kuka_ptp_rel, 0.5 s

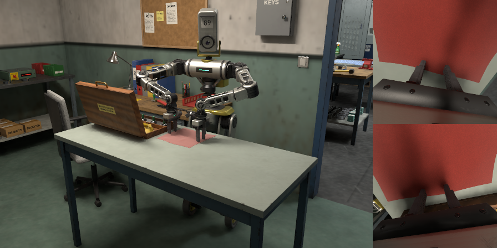R joints 80 30 -106 105 76 -73 -1, 383 -88 16, 0 0 -100, 98 -17 0, 43. L joints 77 36 -100 99 76 -75 -34, 426 135 16, 0 0 -100, -99 17 0, 44. Torso joints 464. Base. Camera 2037 950 680, -83 -47 -30, -49 87 -1

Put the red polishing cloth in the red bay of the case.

R: PTP_REL {A1 -0.76, A2 -0.29, A3 -0.30, A4 -0.95, A5 -0.53, A6 0.60, A7 -0.38}
L: PTP_REL {A1 -0.72, A2 -0.40, A3 -0.23, A4 -0.93, A5 -0.45, A6 0.62, A7 -0.31}
L: GRIP(54.0)
